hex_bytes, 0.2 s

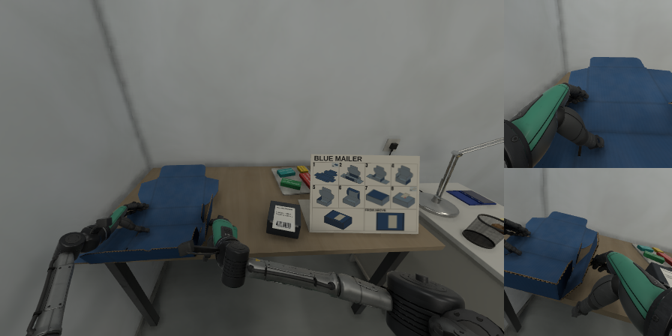R -128 470 351, -46 84 27, 4 -29 96, 92, tips 15 -7 125, 21 101 126, 4 100 125, -13 101 122, -28 100 104. L -406 499 467, 50 69 52, 41 34 -85, 88, tips 15 5 124, 21 -98 126, 4 -98 125, -13 -100 121, -28 -99 105. Base. Camera 1289, 1 50 87, 100 -2 0

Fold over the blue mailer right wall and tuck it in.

8008008008008008000A380080080080080080080080080080080080080080080088989D86E80780980114D800800800800800800800800800800800800800800800800800800
